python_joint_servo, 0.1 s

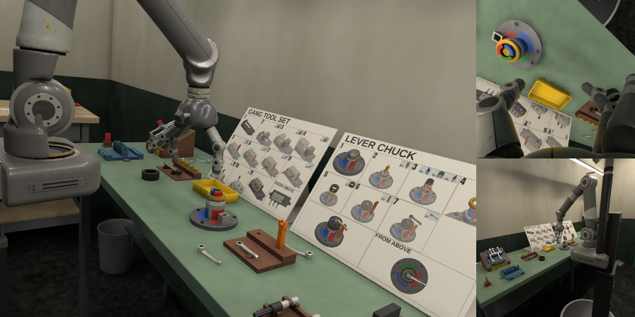R joints 16 1 -1 133 -9 51 -143, 419 -90 134, 6 3 -100, -36 93 1, 110, tips 0 -71 176, 30 125 157, 0 62 178, -30 125 157. Torso joints 780. Base. Camera -191 -857 390, 69 68 -24, 71 -69 12
arm.servo_j([0.272, 0.013, -0.009, 2.318, -0.165, 0.891, -2.501])
arm.gripper.move(0.110)
arm.move_thumb(0.000, -0.071, 0.176)
arm.move_index(0.030, 0.125, 0.157)
arm.move_middle(0.000, 0.062, 0.178)
arm.move_ring(-0.030, 0.125, 0.157)
torso.move(0.780)
base.move(0.000, 0.000, 0.000)

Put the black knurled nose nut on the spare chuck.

arm.servo_j([0.179, 0.017, 0.074, 2.326, -0.185, 0.887, -2.325])
arm.gripper.move(0.094)
arm.move_thumb(0.000, -0.064, 0.176)
arm.move_index(0.030, 0.124, 0.157)
arm.move_middle(0.000, 0.050, 0.178)
arm.move_ring(-0.030, 0.124, 0.157)
